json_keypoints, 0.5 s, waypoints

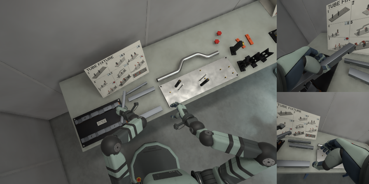R 456 -101 302, 11 43 -89, 98 -21 1, 47, tips 12 10 105, 18 69 105, 3 69 106, -11 69 102. L 560 191 136, 44 -13 -89, -30 -95 -1, 15, tips 13 -23 105, 17 -51 105, 3 -50 105, -10 -50 102. Base. Camera 348 106 1258, 26 -3 -97, -16 -99 -1
{"right": {"points": [442.8, -153.0, 408.8, 423.2, -93.9, 301.0, 488.3, -108.1, 302.0], "thumb": [12.2, 9.6, 104.5], "index": [17.7, 68.9, 105.1], "middle": [3.2, 68.7, 105.6], "ring": [-10.6, 68.8, 102.5]}, "left": {"points": [506.6, 206.4, 242.7, 554.7, 174.0, 136.2, 565.2, 207.2, 136.5], "thumb": [12.7, -23.4, 105.0], "index": [17.3, -51.4, 105.2], "middle": [3.3, -50.4, 105.4], "ring": [-10.0, -50.1, 102.5]}, "base": [0.0, 0.0, 0.000]}

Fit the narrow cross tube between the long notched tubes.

{"right": {"points": [443.9, -153.6, 408.1, 424.3, -94.4, 300.3, 489.5, -108.6, 301.2], "thumb": [12.4, 9.7, 104.5], "ring": [-10.5, 68.6, 102.5]}, "left": {"points": [476.2, 233.6, 219.9, 532.2, 228.5, 113.4, 531.2, 248.5, 113.8], "thumb": [12.3, -41.9, 99.5], "index": [16.8, -42.1, 102.0], "middle": [3.9, -40.9, 100.9], "ring": [-9.9, -48.7, 102.1]}, "base": [-0.1, 0.1, 0.000]}
